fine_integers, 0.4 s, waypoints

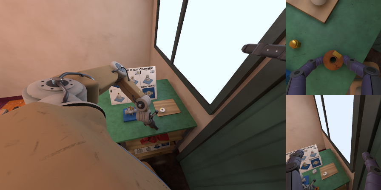R 386 10 594, 74 62 -27, 60 -79 -16, 126, tips 0 -74 146, 0 74 147. L 349 277 17, 37 2 -93, 4 -100 0, 37, tips 0 27 146, 0 -27 146. Base. Head 49 45. Camera 71 62 668, 47 54 -70, 75 -66 0
38577,1042,59398,-20905,-5662,-14952,12610,0,-7438,14612,0,7364,14674,34875,27698,1689,-30746,-651,-5937,3717,0,2665,14578,0,-2712,14607,0,0,0,8518,7787

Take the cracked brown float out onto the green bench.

38577,1056,59401,-20894,-5655,-14962,12610,0,-7436,14613,0,7360,14675,34840,27748,1633,-30748,-635,-5925,5686,0,3747,14588,0,-3670,14624,0,3,1,8502,7782
